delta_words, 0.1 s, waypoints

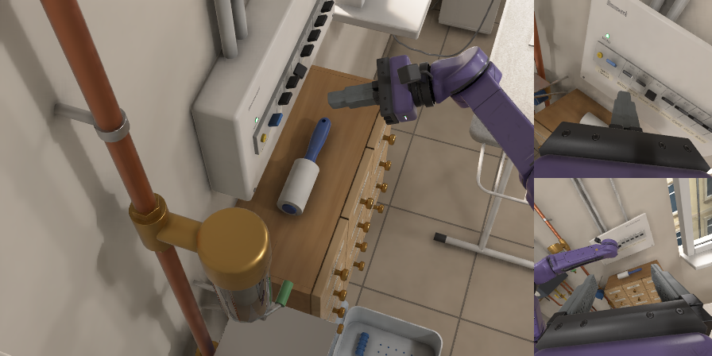R 557 840 675, -96 7 26, 27 25 93, 94. L 58 911 702, -95 30 7, -1 -25 97, 0. Camera 2233, -5 85 52, 100 6 0

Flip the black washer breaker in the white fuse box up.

R right 0 L down 10 away 25 tipnear 6 cw 9 tipleft 5
